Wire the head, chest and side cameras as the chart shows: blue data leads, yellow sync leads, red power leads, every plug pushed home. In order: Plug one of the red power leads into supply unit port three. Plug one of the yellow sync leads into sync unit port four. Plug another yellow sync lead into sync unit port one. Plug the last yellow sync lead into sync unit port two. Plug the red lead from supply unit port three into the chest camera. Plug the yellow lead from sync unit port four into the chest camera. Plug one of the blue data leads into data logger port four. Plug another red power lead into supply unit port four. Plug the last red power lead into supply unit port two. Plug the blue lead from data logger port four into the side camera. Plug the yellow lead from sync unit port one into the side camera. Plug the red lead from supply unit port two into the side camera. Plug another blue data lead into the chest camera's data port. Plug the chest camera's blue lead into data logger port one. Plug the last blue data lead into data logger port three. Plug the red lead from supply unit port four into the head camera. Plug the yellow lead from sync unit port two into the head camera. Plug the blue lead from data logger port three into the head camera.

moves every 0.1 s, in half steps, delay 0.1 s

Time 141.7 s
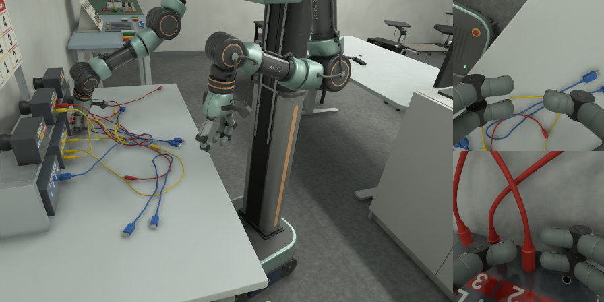C532 R367641514464588530526541413019t500482630i512518631m488517631e447554538 L494603419493600496445493417024t500521629i512480631m488480630e567564456

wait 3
R503496500
hold
R501498501
hold
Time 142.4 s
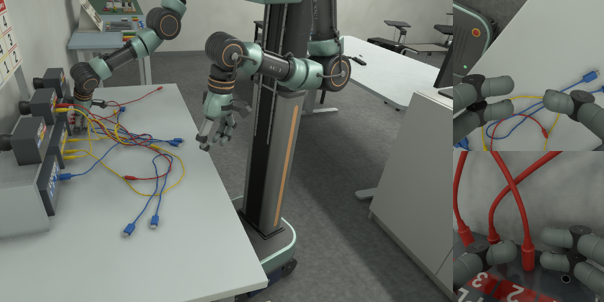C532 R367641514464588530526541413019t500482630i512518631m488517631e447554538 L494603419493600496445493417024t500521629i512480631m488480630e567564456

hold
Rt500503500i500496500m500496500
Ri500495500m500495500
Rt500503500i500495500m500495500
Rt500504500i500495500m500495500
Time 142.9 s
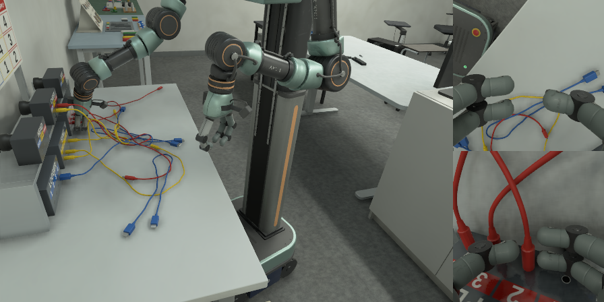C532 R367641514464588530526541413012t500484630i512514631m488513631e447554538 L494603419493600496445493417024t500521629i512480631m488480630e567564456

Ri500495500m500495500
Rt500504500i500495500m500495500
Rt500499500i500495500m500500499
R501498501t500500499i500499500m500499499
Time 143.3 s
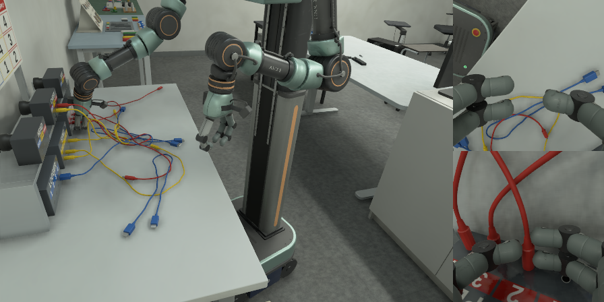C532 R367641514464588530526541413007t500486630i512509631m488511631e447554538 L494603419493600496445493417024t500521629i512480631m488480630e567564456

Rt500508495i500494496m500493496
Rt500515490i500490493m500487493
Rt500519486i500486490m500484490
Rt500518488i500486491
